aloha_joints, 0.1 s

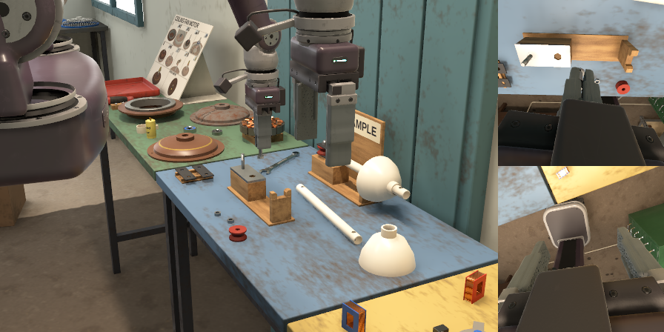R joints 1 17 19 113 0 31 -1, 397 -191 1134, 0 0 -100, 0 -100 0, 94. L joints 18 50 26 78 1 26 -20, 476 323 965, 0 -1 -100, -1 -100 1, 6. Torso joints 889. Camera 125 -855 1368, 25 90 -35, 96 -27 -2
[0.315, 0.881, 0.450, 1.355, 0.017, 0.454, -0.344, 0.07, 0.009, 0.292, 0.334, 1.981, 0.000, 0.534, -0.009, 1.00, 0.889]

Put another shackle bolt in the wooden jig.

[0.389, 0.933, 0.438, 1.307, 0.000, 0.461, -0.402, 0.00, 0.009, 0.293, 0.334, 1.980, -0.002, 0.535, -0.008, 1.00, 0.889]
